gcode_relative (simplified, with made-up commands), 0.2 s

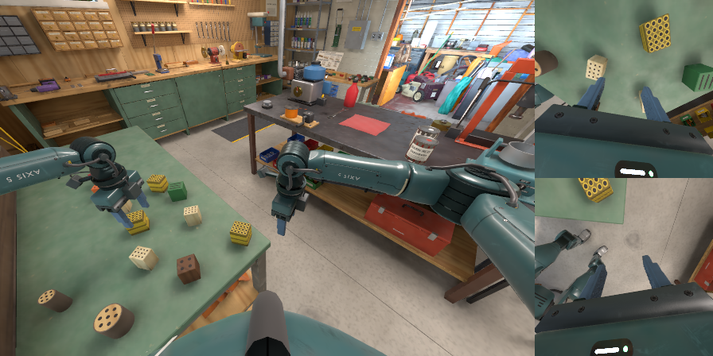R 440 -53 157, 0 0 -100, 90 -44 0, 64. L 466 382 156, 0 -1 -100, 99 -11 0, 64. Base. Head 0 40. Camera 114 0 586, 77 0 -64, 0 -100 0

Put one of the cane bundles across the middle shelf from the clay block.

T1 G91 G1 X13.6 Y44.8 Z-6.4 A-0.2 B0.1 C3.7 S63.6
T2 G91 G1 X16.6 Y21.1 Z-6.9 A-0.1 B0.1 C8.0 S64.2
